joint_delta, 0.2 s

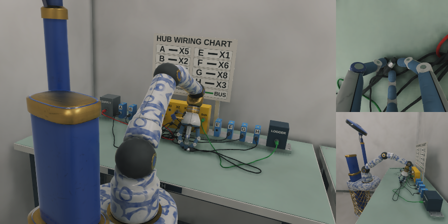R joints -20 52 -15 66 11 85 -17, 548 102 18, -36 -8 -93, 86 37 -36, 26, tips 0 -22 147, 19 11 147, -16 10 146. Torso joints 473. Base. Camera -485 -437 545, 81 51 -31, 55 -83 6

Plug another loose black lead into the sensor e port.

R525452519577526420448506i500501500m493504503 B500500500
